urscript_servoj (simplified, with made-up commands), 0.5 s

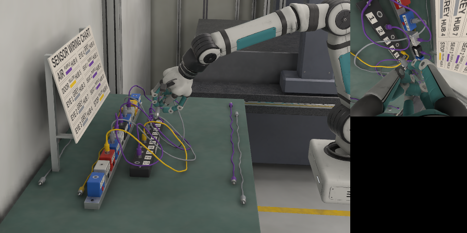R joints -17 9 99 -34 48 114, 670 78 186, 56 -27 -79, 8 -93 37, 22, tips 0 23 110, 9 -2 144, -16 -18 82, -6 8 144, -23 -7 146. Torso joints 510. Base. Camera 475 1664 738, 9 -93 -35, -100 -10 2
servoj([-0.2964, 0.1569, 1.7213, -0.5961, 0.8333, 1.9841])
rq_move(220)
set_thumb([0.000, 0.023, 0.110])
set_index([0.009, -0.002, 0.144])
set_middle([-0.016, -0.018, 0.082])
set_ring([-0.006, 0.008, 0.144])
set_little([-0.023, -0.007, 0.146])
set_torso([0.510])
set_base([0.000, 0.000, 0.0000])

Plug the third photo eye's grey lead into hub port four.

servoj([-0.3014, 0.3711, 1.7175, -0.8658, 0.7408, 2.0893])
rq_move(225)
set_thumb([0.000, 0.028, 0.100])
set_index([0.002, 0.001, 0.139])
set_middle([-0.013, -0.017, 0.093])
set_ring([0.001, 0.003, 0.140])
set_base([0.000, 0.000, 0.0001])
